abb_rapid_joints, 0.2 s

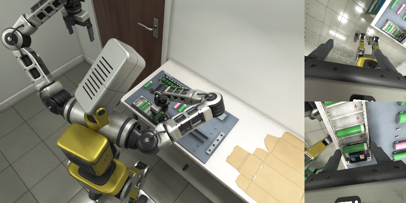R joints 109 38 -124 123 -89 64 6, 350 -141 43, 0 0 -100, 96 -28 0, 78. L joints 163 44 -126 85 -44 115 -145, 343 283 448, 0 0 -100, 0 -100 0, 110. Torso joints 376. Base. Camera -281 -384 1076, 54 25 -80, 44 -90 2
T_ROB_R: MoveAbsJ [108.7,37.9,-123.6,122.7,-88.8,64.0,6.2], vmax, fine, tool0;
T_ROB_R: g_MoveTo 78.4;
T_ROB_L: MoveAbsJ [162.8,44.2,-125.6,85.2,-44.0,115.2,-144.7], vmax, fine, tool0;
T_ROB_L: g_MoveTo 110.0;
Set_torso [376.5];
Set_base [0.0,0.0,0.0];

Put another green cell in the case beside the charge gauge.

T_ROB_R: g_MoveTo 79.4;
Set_base [-0.2,0.0,0.0];
